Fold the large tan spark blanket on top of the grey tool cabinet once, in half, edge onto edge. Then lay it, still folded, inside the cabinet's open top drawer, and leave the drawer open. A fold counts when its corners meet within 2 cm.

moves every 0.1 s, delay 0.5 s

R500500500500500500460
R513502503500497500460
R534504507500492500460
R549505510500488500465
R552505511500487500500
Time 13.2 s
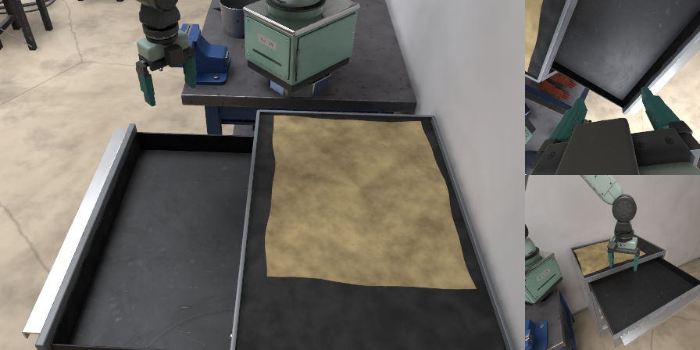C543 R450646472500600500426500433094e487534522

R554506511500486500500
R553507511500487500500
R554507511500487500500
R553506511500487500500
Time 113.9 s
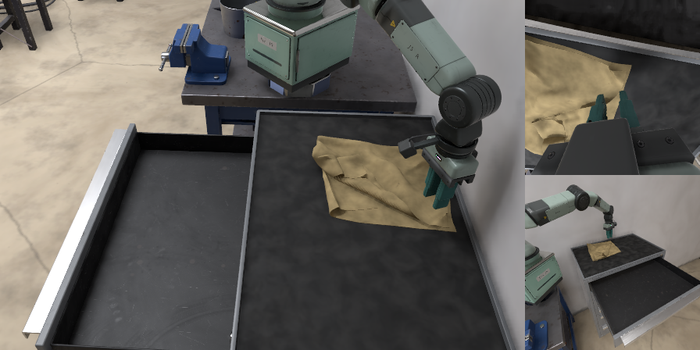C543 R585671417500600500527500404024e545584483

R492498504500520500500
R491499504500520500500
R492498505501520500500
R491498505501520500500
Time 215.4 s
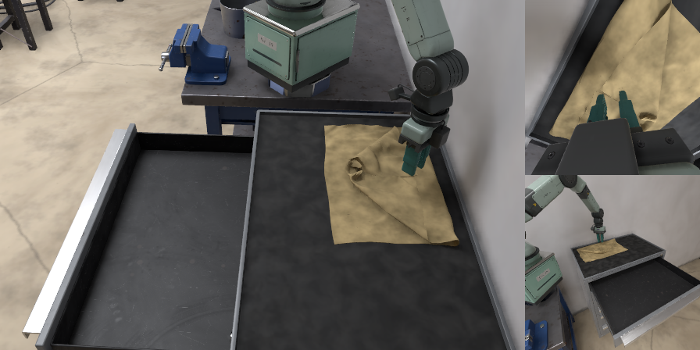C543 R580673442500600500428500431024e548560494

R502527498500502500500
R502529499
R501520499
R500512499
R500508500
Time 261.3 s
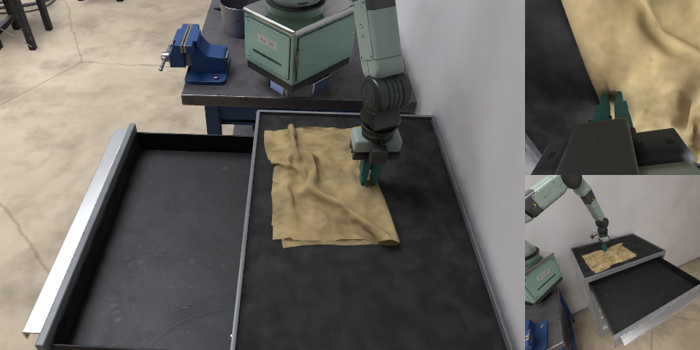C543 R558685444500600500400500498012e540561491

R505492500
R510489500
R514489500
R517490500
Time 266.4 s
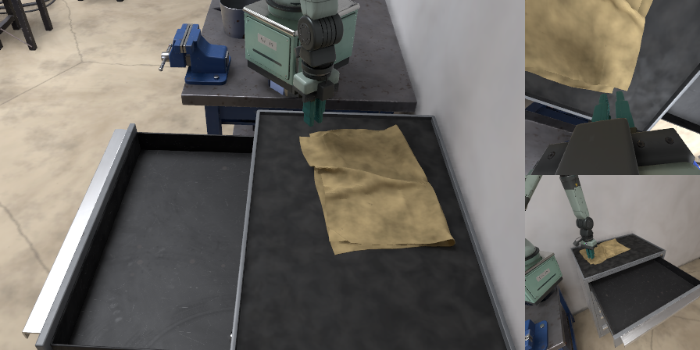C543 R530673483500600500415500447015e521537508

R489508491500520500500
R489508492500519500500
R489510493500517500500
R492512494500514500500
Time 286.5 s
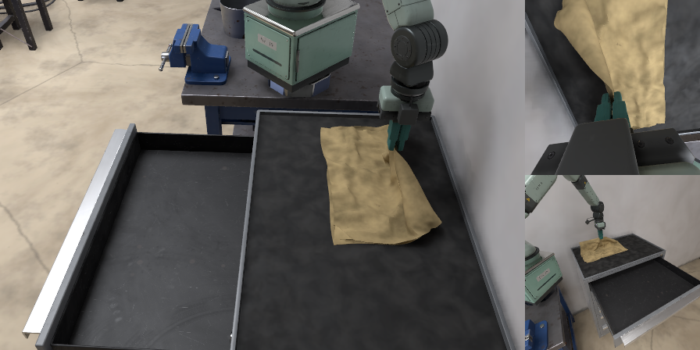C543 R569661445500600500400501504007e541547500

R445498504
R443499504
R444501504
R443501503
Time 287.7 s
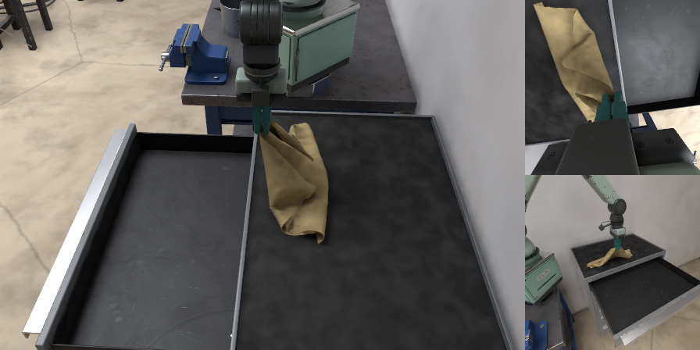C543 R499653449500600500400500504007e503538509

hold
R479509501
R458518503
R447524504
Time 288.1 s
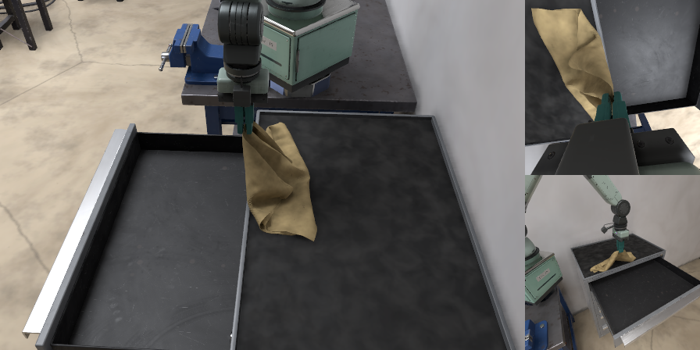C543 R490653449500600500400500504007e499539509

R447524502
R447525502
R448527503
R453531503
R456537503
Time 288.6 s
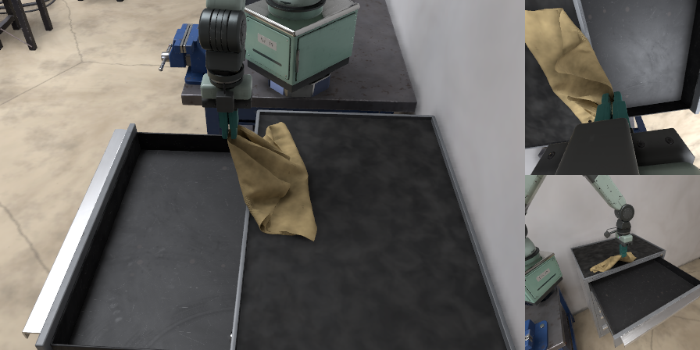C543 R480658450500600500400500504007e494542508

R461542502
R465545501
R466548501e474545495
R465546501
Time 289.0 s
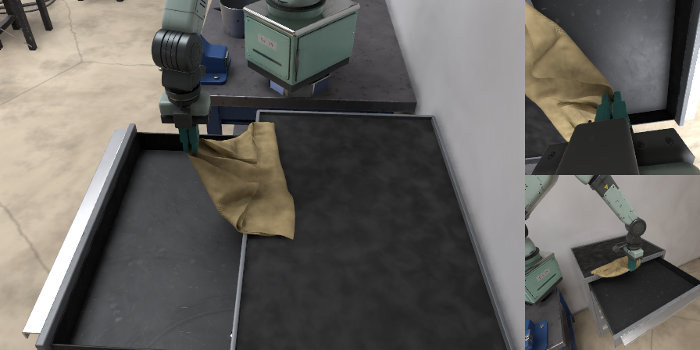C543 R461667450501600500400501504007e481551506

R463544502
R462542502
R463538502
R469530501
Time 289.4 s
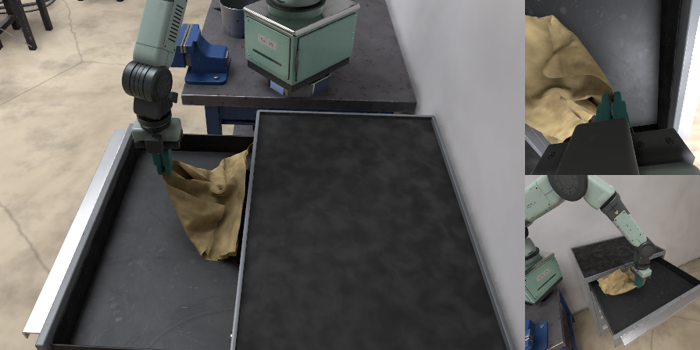C543 R443686451501600500400501504007e470567503

R480518501
hold
hold
R500500500
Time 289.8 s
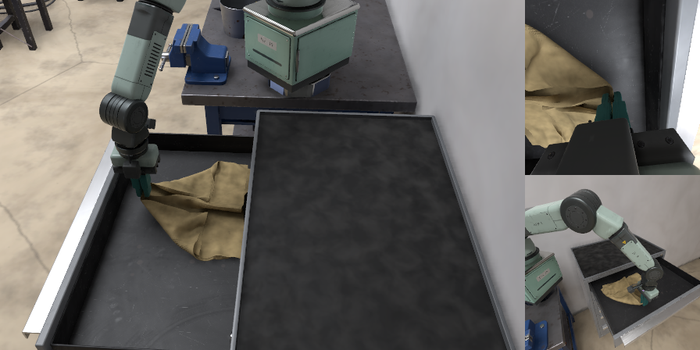C543 R427704452501600500400501504007e460587502

R500500500500500500514
R500499500500500500513
R500497500
R500496500
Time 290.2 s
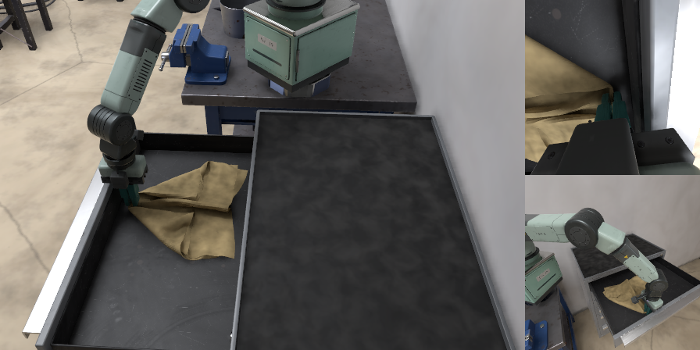C543 R421710452500600500400500504007e457599503

R500492500
R502480500
R505469500
R510469499500497500500
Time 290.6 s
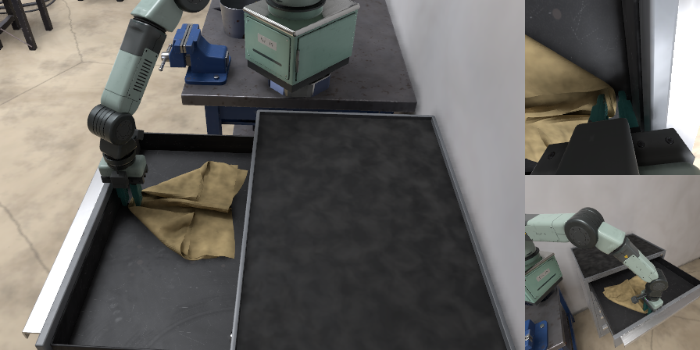C543 R421710452500600500400500504021e457599503

R514475499501493500500
R517485499501487500500
R518492498500483500500
R520498498500481499500
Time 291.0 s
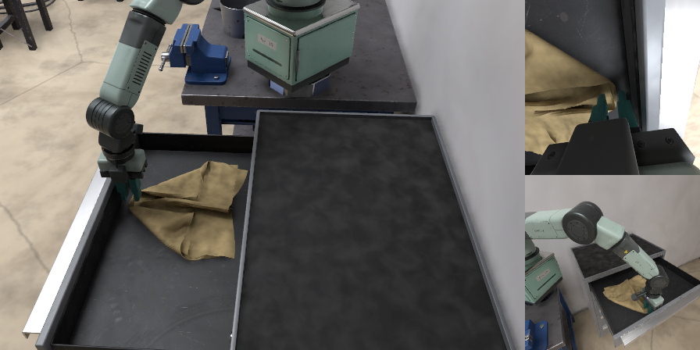C543 R421704452500600500400500504020e457595504

R520500497500481500500
R520502498500481500500
R522501497500481500500
R520500497500481500500
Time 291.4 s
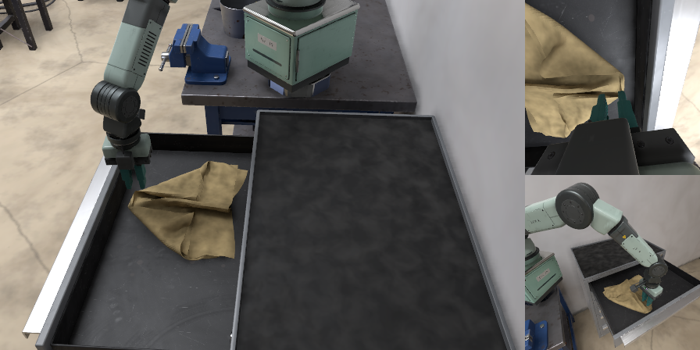C543 R427695452500600500400500492020e460584504

R521501497500481500500
R520501498500481500500
R522501497500481500500
R521501497500481500500
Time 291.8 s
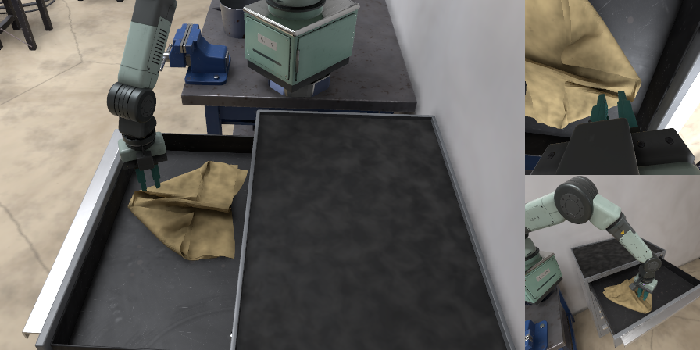C543 R435695451500600500406500465020e461580504

R521501497500481500500
R520500497500481500500
R520501498500481500500
R520501498500481500500e501499499
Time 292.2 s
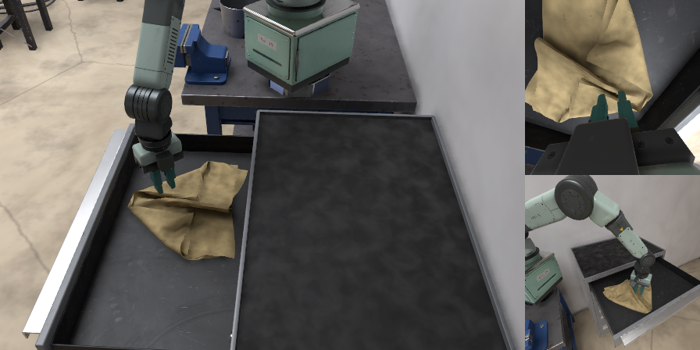C543 R444696449500600500420500440020e463578503

R522501497500481500500
R521501497500482500500
R522501497500481499500
R521500497500481500500
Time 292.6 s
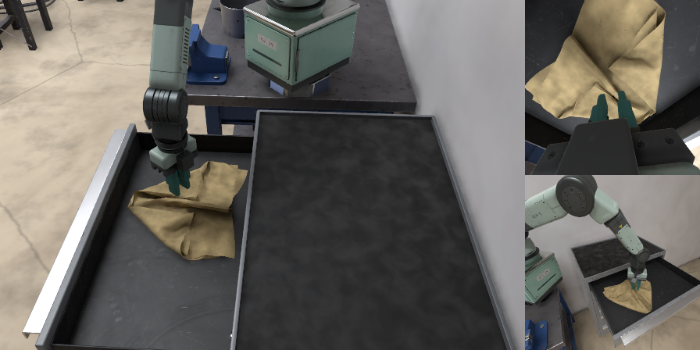C543 R453696448499600500439500421020e466576502

R520501498500481500500
R521501497500481500500
R519501498501482500500
R513500498500488500500
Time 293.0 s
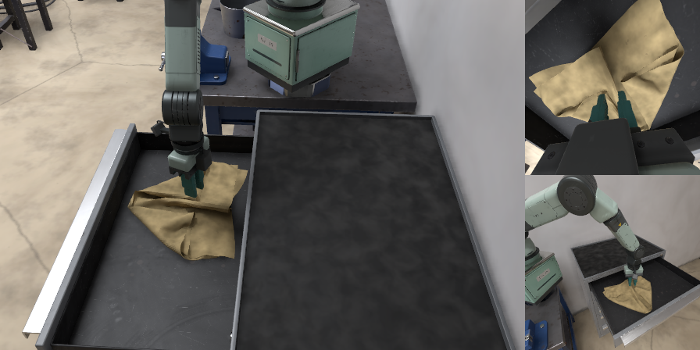C543 R460696447500600500459500409020e467575501

hold
R500500500500500500500
hold
R500502500500501500522
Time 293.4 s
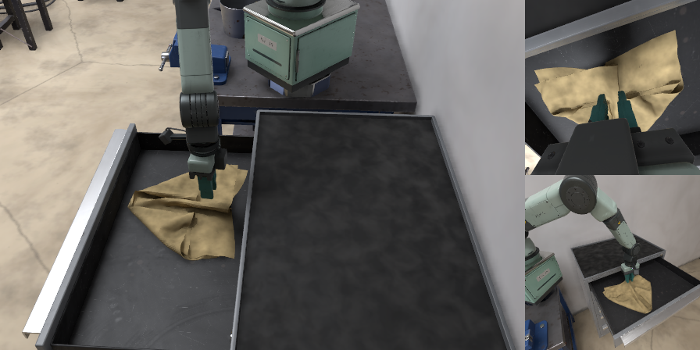C543 R470697446500600500489500401020e469575499

R499511500500504500500
R498520499500508500500
R499523499500508500500
R499521499500506500500
R500518499
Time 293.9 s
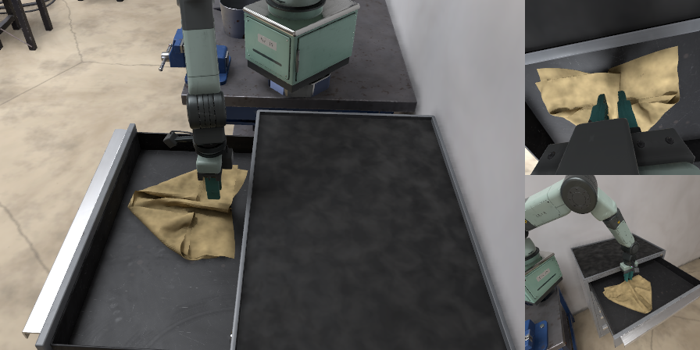C543 R472697446500600500496500400020e471575498

R500515500
R500512500
R500511500
R500509500
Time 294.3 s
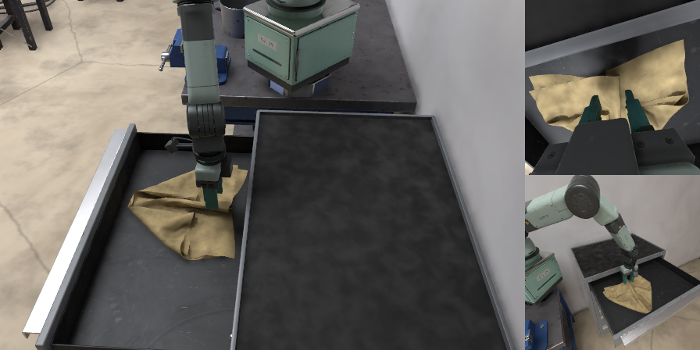C543 R472703446500600500487500401042e471580496

R500506500
R500504500
hold
hold
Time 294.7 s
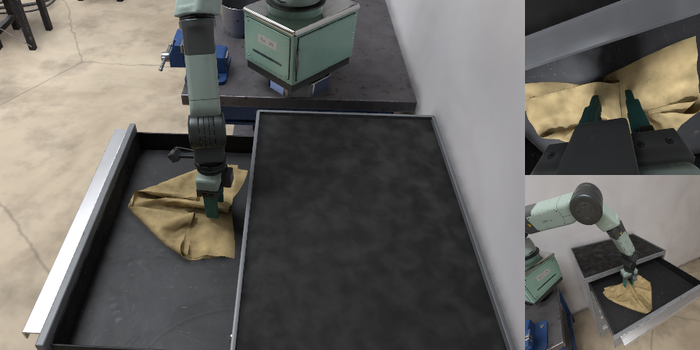C543 R472710446500600500485500401042e471585494

R499503500500500500540
R498503500499500500540
R498503501499500500540
R498503502500500501532
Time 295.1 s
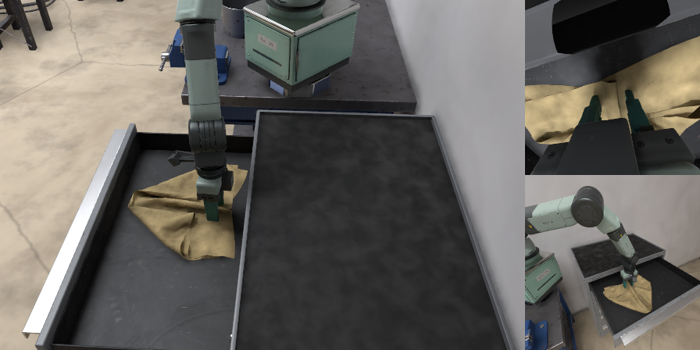C543 R472712446500600500485500401043e471587494

R498503502
R498503501
R497503501
R497503501
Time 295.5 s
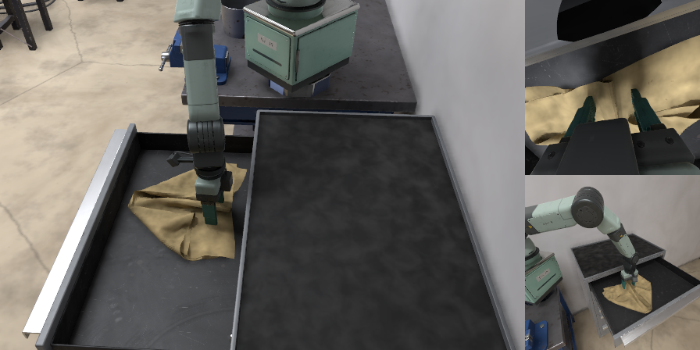C543 R471712445500600500485500401069e471587494

R497503501
R497503501
hold
hold
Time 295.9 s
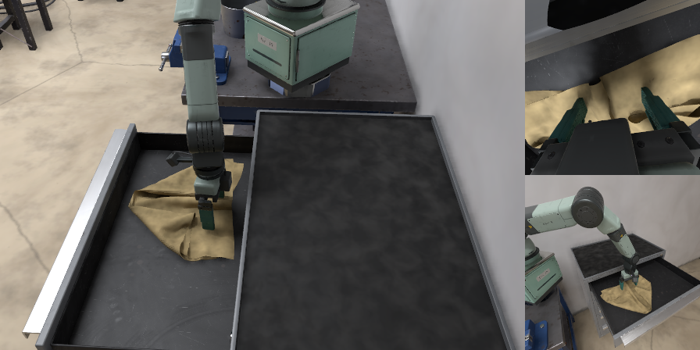C543 R471712445500600501485501401094e471587494

hold
R499497501
R499491501499499500500
R498481496499496500500
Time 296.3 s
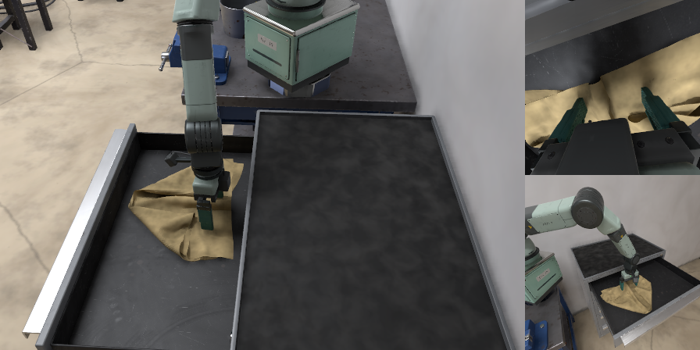C543 R470712445500600501485501401094e470588494

R499475492500493500500
R499481493500494500500
R500493498
hold
hold
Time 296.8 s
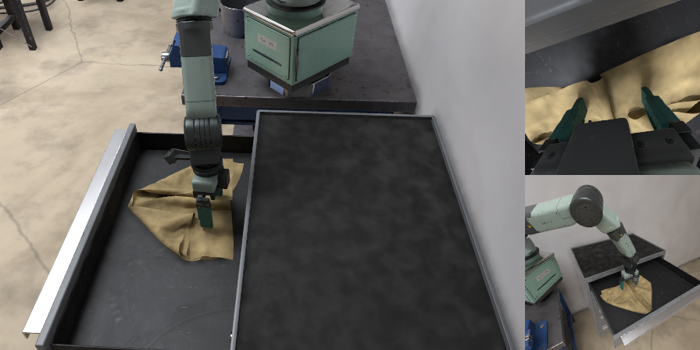C543 R470710446500600500486500401094e470586495

R498499484500501500460
R496499469500501500460
R496503462500501500460
R497509465500501500460
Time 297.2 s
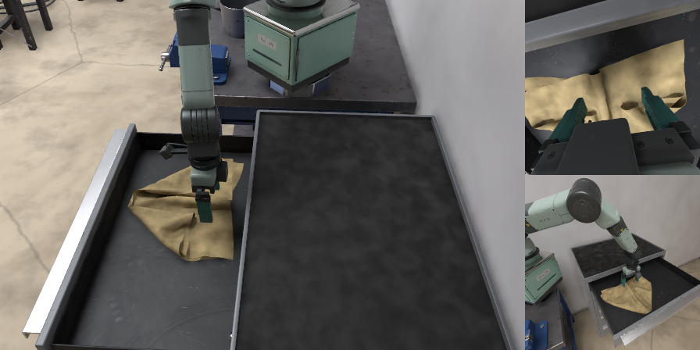C543 R470703444500600500492500400094e470582496

R497517467500501500467
R497521472
R497519483
R499513493499500501500
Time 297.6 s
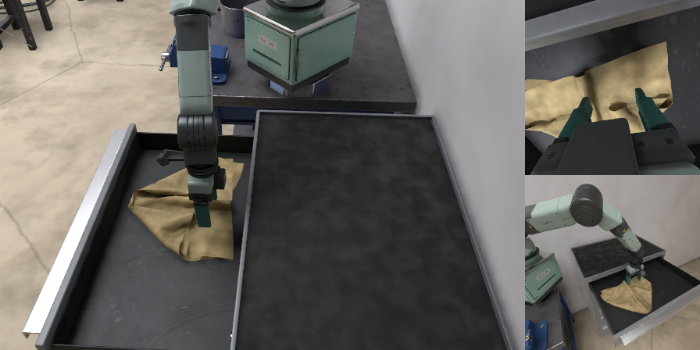C543 R469703437500600500492500400074e470586495

R499507497
R500503494
R498503487
R497502481499500500500
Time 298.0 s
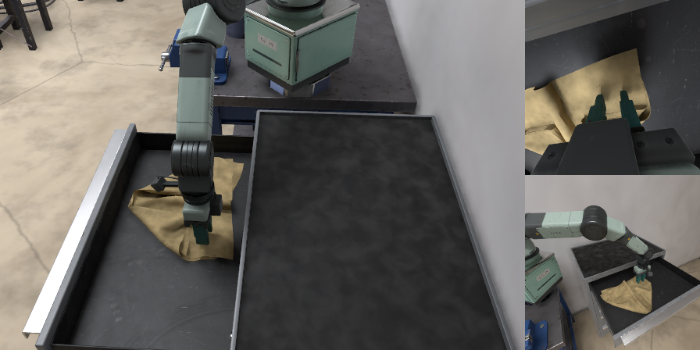C543 R468710423501600501490501400027e475602489

R495502478495500500500
R496501477492500500500
R496499479491500501500
R497497483492500501500
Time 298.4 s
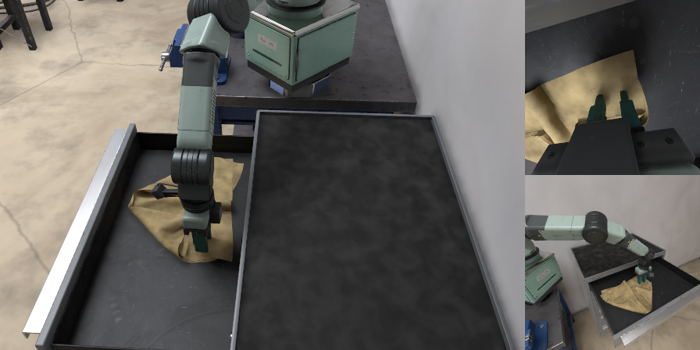C543 R467712421500600500490500400027e477607488

R496491492
R495484502500500500500
R491477512503500500500
R488475521505501499500
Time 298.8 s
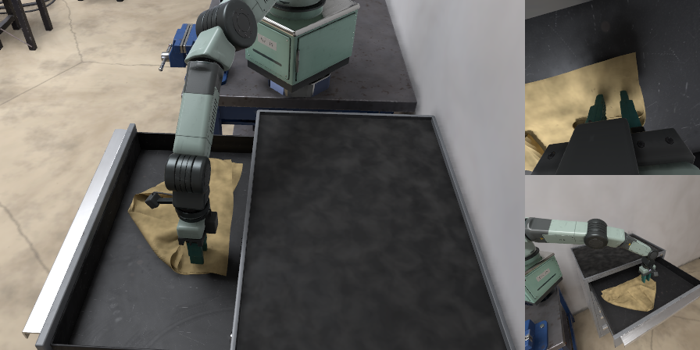C543 R465712412500600493490493401027e481615487

R484482530506503499500
R481492536506505499500e477475516
R479497540505505500500
R479498538504505500500
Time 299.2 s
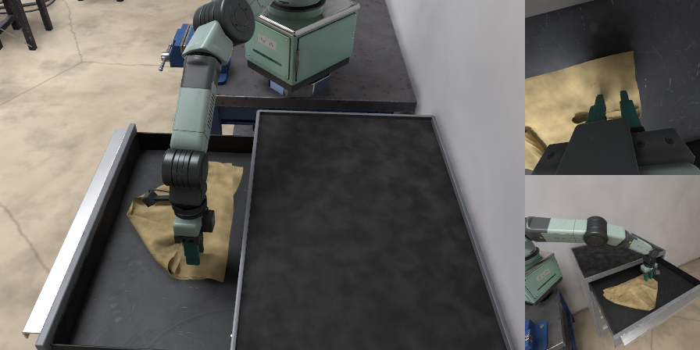C543 R464707410499599489490489401027e480612487

R488499524503503499500
R495500509
hold
hold
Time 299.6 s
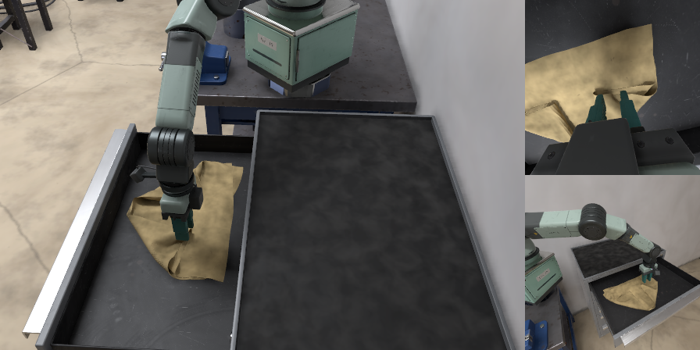C543 R457701423500600497485497401027e472600491

R502512497500503500500
R504522495500506500500
R505524496
R502518497
